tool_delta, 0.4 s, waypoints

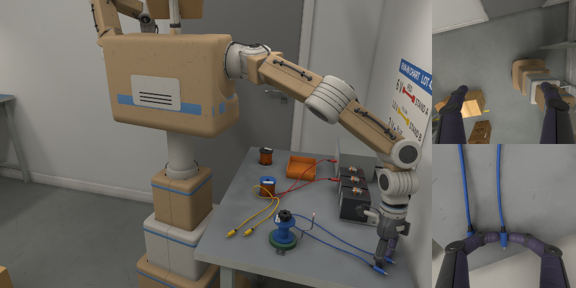R 441 605 630, 4 100 -5, 73 0 68, 13, tips 0 -15 130, 0 15 130. L -321 281 1549, 0 100 0, 89 0 -46, 126, tips 0 75 146, 0 -74 147. Base. Camera 604, 0 39 92, 100 1 0

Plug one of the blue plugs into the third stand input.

R500500501500500500487t500504499i500491498 L500500500500500500500 B500500500
